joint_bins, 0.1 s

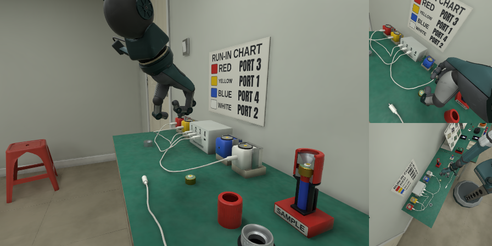R joints -73 31 122 -12 25, 189 514 968, -21 16 -96, 59 80 0, 14, tips 17 27 106, 17 68 108, 6 44 74. Torso joints 707. Base. Camera 379 83 1060, -34 92 -21, 94 35 -1

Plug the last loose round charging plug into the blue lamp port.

128 128 128 128 128 37 128 128 128 128 128 128 128 128 128 128 133 128 135
